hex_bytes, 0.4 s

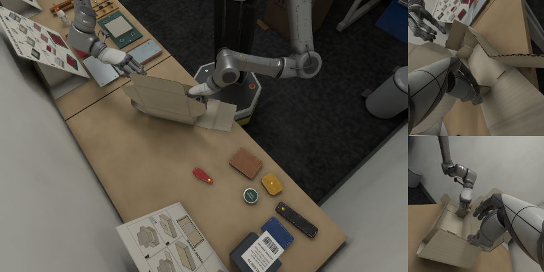R -302 686 562, 37 89 -26, 82 -44 -37, 50, tips 13 19 134, 25 86 135, 6 86 135, -11 87 131. L -70 809 476, -10 90 -42, 97 0 -24, 0, tips 18 -43 121, 20 -56 123, 7 -49 68, -11 -47 60. Base. Camera 1654, -5 91 40, 100 5 0

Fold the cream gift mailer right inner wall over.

6B04A37364FA8A283D7CE8027CF807800800800800800800800800800800800800800800800FEF800800800800800800800800800800800800800800800
